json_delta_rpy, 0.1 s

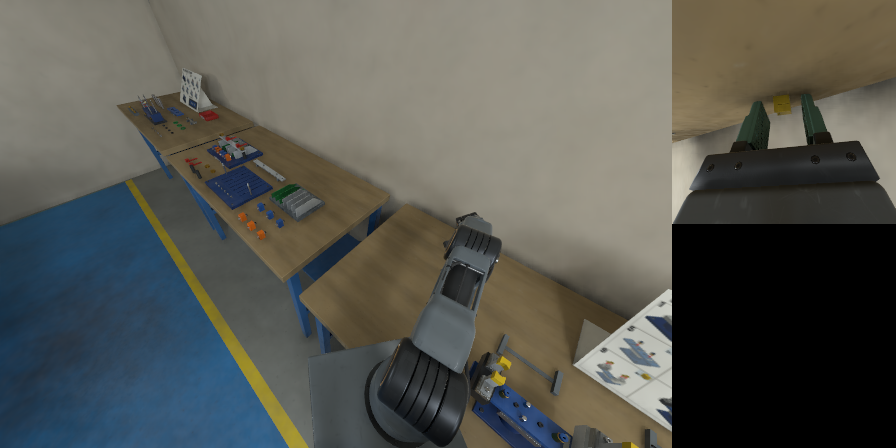R 501 -534 23, 3 -58 -81, 100 6 0, 41. Base. Head -10 46. Camera 19 152 763, 68 -12 -72, -17 -98 0

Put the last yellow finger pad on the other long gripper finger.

{"arm": {"grip": 0.01}}
